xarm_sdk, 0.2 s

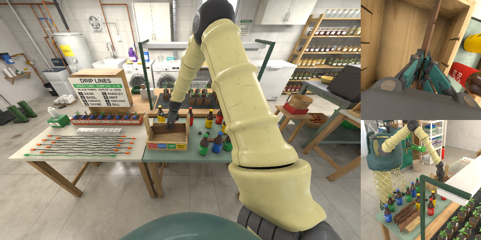R 782 -264 897, 12 20 -97, 88 -47 2, 3. Base. Camera 124 -38 1516, 70 -34 -62, -44 -90 0
arm.set_servo_cartesian([781.8, -264.4, 896.9, 179.0, -13.4, 62.0])
arm.set_gripper_position(23)
base.move(0.0, 0.0, 0.0)

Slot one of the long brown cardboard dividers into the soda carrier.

arm.set_servo_cartesian([781.3, -265.0, 876.8, 179.4, -13.3, 61.9])
arm.set_gripper_position(2)
